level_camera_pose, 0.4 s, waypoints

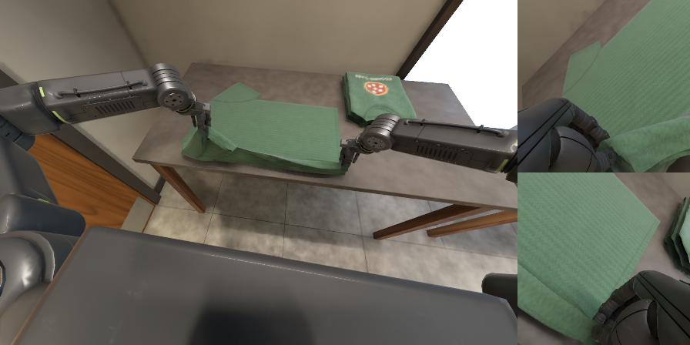R 302 518 339, -5 95 -31, 15 32 94, 0, tips 12 37 102, 16 49 105, 4 48 104, -11 44 103, -23 45 92. L -177 426 412, -3 98 -20, -15 -20 -97, 0, tips 14 -39 102, 17 -50 105, 5 -46 105, -10 -42 102, -23 -44 92. Base. Camera 587, 0 86 50, 100 0 0
R575629335495595469515532594000t500500500i500500500m500500500r500500500l500500500 L456606353497598480485480403000t500500500i500500500m500500500r500500500l500500500 B500500500

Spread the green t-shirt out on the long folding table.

R576631340493590458514543589000t506529481i500480490m501491495 L458612372497597477484477404000t503471481i499522490m500510495l500499500
